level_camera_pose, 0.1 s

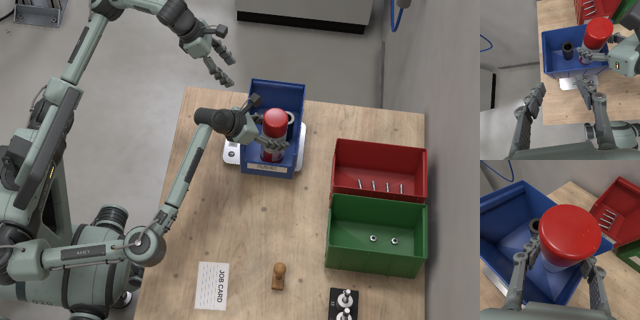R 129 1627 1176, 70 65 29, 38 0 -92, 64. L 0 1518 1300, 55 84 -3, -5 0 -100, 64. Camera 1747, 2 83 56, 100 -2 0
R532907544570565529538500408064 L500879575555584497495500400064

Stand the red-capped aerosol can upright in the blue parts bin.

R532907544570566528538500407055 L500880575
